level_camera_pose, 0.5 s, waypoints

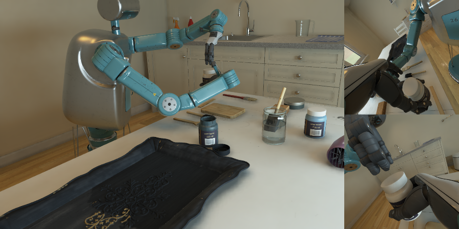R 147 346 1398, -71 37 60, 65 0 76, 54, tips 15 11 126, 21 83 128, 4 78 126. L 165 240 1397, -6 100 -5, 30 7 95, 82, tips 15 2 124, 21 -95 126, 4 -95 125. Camera 1220, -2 34 94, 100 7 0
R537587599429537560565500576054t500500500i500500500m500500500 L541560599494600495530507595082t500500500i500500500m500500500

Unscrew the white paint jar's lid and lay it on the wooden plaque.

R537586599429537560565500576039t501520499i500493500m500484496 L540560596499600500544500590082
